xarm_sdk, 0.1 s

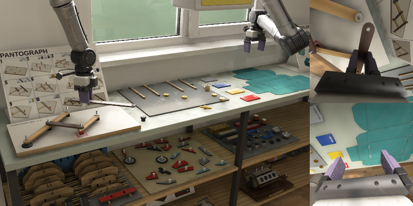R 165 -447 189, 0 0 -100, 0 -100 0, 94. L 95 533 96, -1 0 -100, 75 -66 0, 21. Base. Camera -1130 929 600, 80 -47 -38, -50 -87 2
right.set_servo_cartesian([164.6, -446.5, 188.9, -179.9, 0.2, 0.1])
right.set_gripper_position(850)
left.set_servo_cartesian([95.5, 532.6, 96.4, -179.8, 0.4, 48.8])
left.set_gripper_position(188)
base.move(0.0, 0.0, 0.0)

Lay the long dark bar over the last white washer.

right.set_servo_cartesian([164.8, -446.8, 189.3, -179.9, 0.2, 0.1])
left.set_servo_cartesian([87.2, 552.4, 86.6, -180.0, 0.4, 46.9])
left.set_gripper_position(0)
